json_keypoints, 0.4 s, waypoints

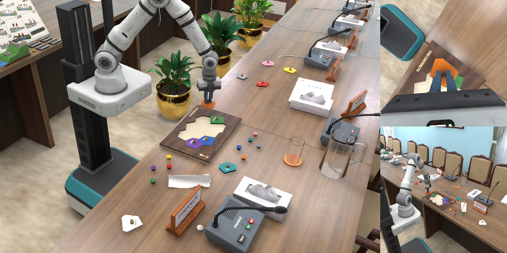R 473 254 94, 0 1 -100, 66 75 1, 12. Base. Camera 1315 -1108 1105, -46 66 -59, 81 59 3
{"arm": {"points": [473.3, 252.8, 213.8, 462.7, 242.2, 93.7, 483.4, 266.0, 94.0]}, "base": [0.0, 0.0, 0.000]}

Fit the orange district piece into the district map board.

{"arm": {"points": [478.1, 182.5, 213.1, 468.1, 179.9, 93.2, 487.0, 186.5, 93.1]}}
